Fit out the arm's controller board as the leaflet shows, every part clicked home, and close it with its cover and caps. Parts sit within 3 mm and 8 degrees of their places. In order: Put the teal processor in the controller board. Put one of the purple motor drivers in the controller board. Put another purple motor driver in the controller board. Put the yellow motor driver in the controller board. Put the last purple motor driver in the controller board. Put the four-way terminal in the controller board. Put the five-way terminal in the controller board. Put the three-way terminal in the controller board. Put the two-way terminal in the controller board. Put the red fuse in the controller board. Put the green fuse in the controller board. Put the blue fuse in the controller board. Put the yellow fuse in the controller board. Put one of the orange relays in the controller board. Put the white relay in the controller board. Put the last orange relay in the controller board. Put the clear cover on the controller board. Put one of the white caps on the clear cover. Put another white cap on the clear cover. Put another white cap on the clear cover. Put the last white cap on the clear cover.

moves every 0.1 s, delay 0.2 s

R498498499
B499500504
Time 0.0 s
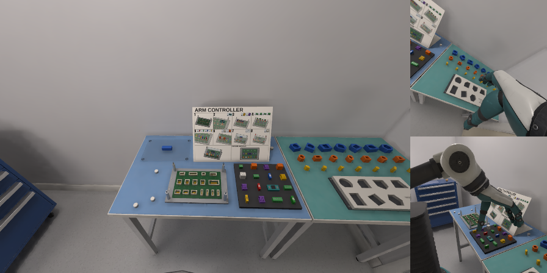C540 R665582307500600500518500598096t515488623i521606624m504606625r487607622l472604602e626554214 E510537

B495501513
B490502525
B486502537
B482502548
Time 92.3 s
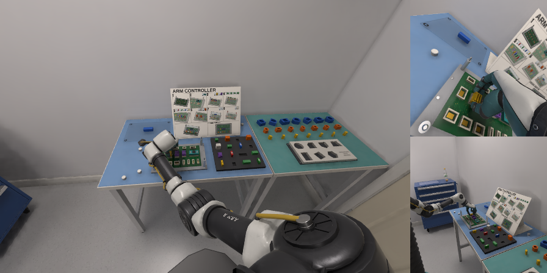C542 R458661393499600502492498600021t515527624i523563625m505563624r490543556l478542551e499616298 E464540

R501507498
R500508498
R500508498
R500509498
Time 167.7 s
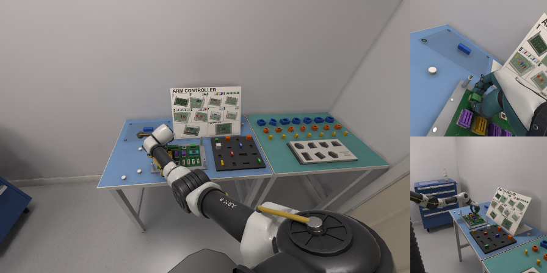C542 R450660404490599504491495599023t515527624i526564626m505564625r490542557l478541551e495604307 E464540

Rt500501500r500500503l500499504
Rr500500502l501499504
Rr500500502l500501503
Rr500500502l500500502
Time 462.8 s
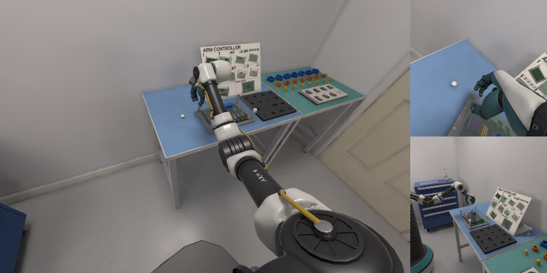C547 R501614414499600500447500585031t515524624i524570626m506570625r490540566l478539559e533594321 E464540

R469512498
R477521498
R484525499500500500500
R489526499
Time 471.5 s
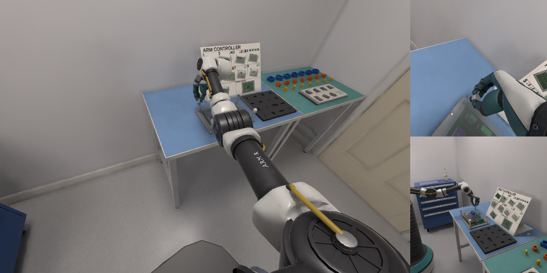C547 R505619426500600499438500579009t515534624i524556625m505559625r490543556l478542551e527575329 E464540

hold
R500500498
R500500497
R500500497
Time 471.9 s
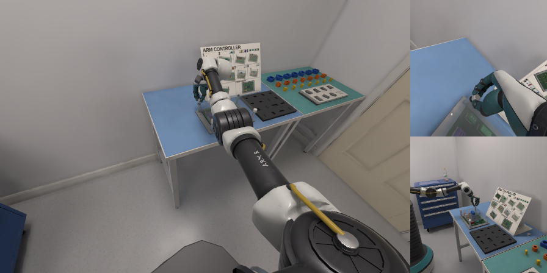C547 R506619426500600499438500579009t513533624i524555625m507559625r490543556l478542551e526574329 E464540

R500500497t504524491i497489495m499488494
R500500497
R500500497
R500501497
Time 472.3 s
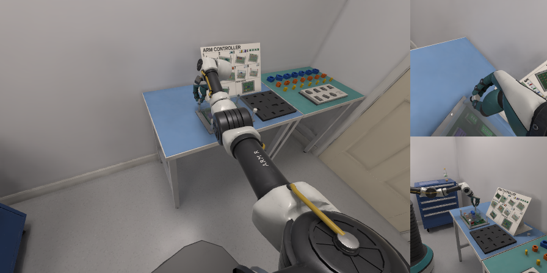C547 R505620427500600499438500579009t513533624i524555625m507559625r490543556l478542551e526574329 E464540

hold
R500502497
hold
R500498498
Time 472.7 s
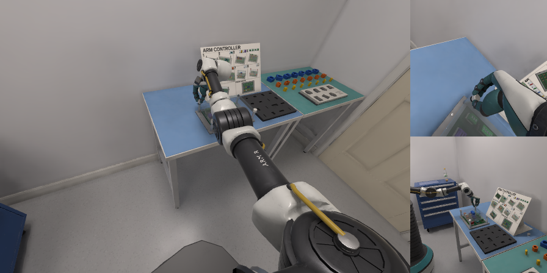C547 R505620427500600500438500579009t514533624i524555625m507559624r490543556l478542551e526574329 E464540

R500495498
hold
hold
hold
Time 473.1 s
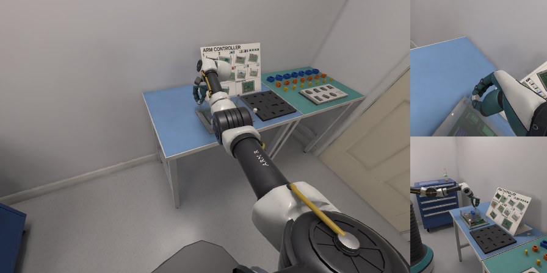C547 R505621426500600499438501579009t514533624i524555625m507559624r490543556l478542551e526574329 E464540

Rt505524491
Rt505527490i497488495m499487494
R501499497t505529488i497487494m499486493
R501502496
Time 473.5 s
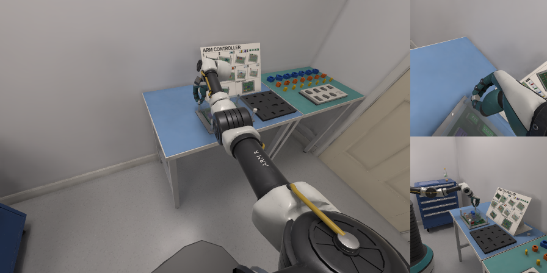C547 R505621426500600499438501579009t515533624i524555625m507559624r490543556l478542551e526574329 E464540

R501505496i496486494
R500505496
R500507496
hold
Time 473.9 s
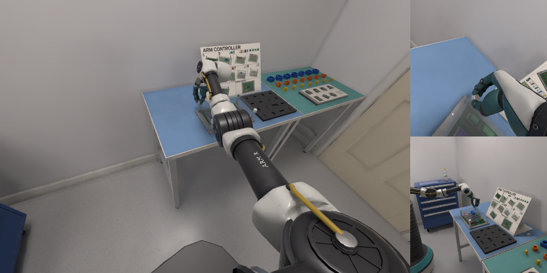C547 R505622426500600500438500579009t515533624i524555625m507559624r490543556l478542551e526575329 E464540

R501507496
R501507496
R501508496
hold
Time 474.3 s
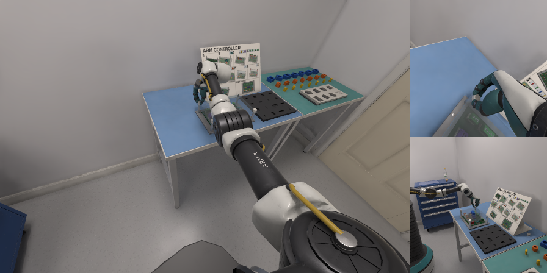C546 R505622427500600501438499579010t515533624i523555625m507559624r490543556l478542551e526575329 E464540

hold
hold
R501508496
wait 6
R501506496
R501504496
R501503496t504530487i497487494
R501501496
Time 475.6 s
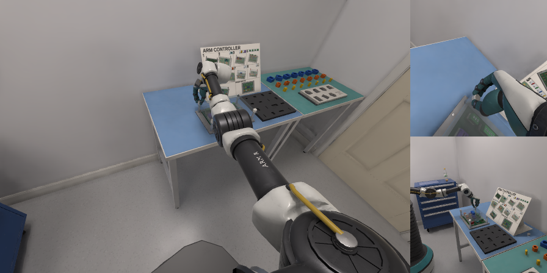C546 R505622427499600501438499579010t515533624i523555625m507559624r490543556l478542551e526575330 E464540

hold
R501500496m498485493
hold
Rt505529488
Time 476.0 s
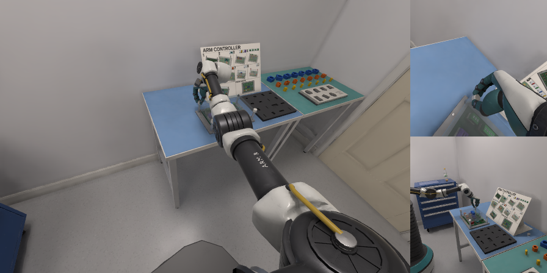C547 R505622426500600500438500579010t515533624i523556625m507559624r490543556l478542551e527576329 E464540

hold
hold
Rt502515495i499493498m500492497
Rt499500500i500499500m500499500
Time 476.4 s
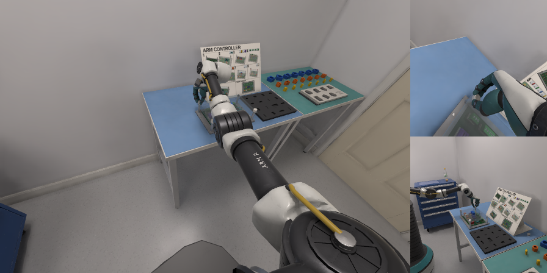C547 R505622426500600500438500579009t515533624i523556625m506559624r490543556l478542551e527576329 E464540

Rt499498500i500502500m500502500
Rt500496500i499504500m500504500
Rt500491500i500512500m500510500r500499502l500499501
Rt500491500i500513499m500512500r500497503l501497503
Rt500495500m500507500r500499505l501498505
